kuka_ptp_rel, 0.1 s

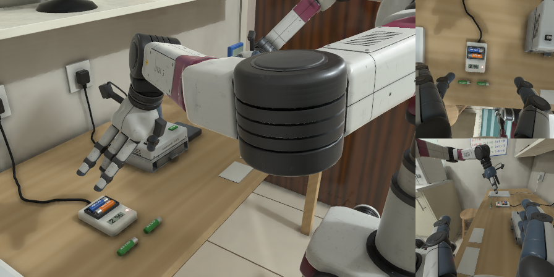R joints 105 27 44 86 40 -58 -50, 535 20 950, -17 98 -7, 98 17 1, 126, tips 0 -75 145, 23 74 147, 0 74 147, -23 74 147. L joints 84 80 98 111 -107 -67 125, 547 436 897, 36 1 -93, 0 -100 0, 112, tips 0 66 145, 23 -101 131, 0 -64 147, -23 -102 130. Torso joints 180. Camera 65 875 1280, 49 -73 -47, -83 -56 0

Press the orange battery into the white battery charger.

R: PTP_REL {A1 0.03, A2 0.03, A3 0.00, A4 0.07, A5 0.00, A6 0.04, A7 -0.03}
L: PTP_REL {A1 -0.02, A2 0.15, A3 -0.02, A4 0.15, A5 -0.01, A6 0.05, A7 0.01}
L: GRIP(112.9)
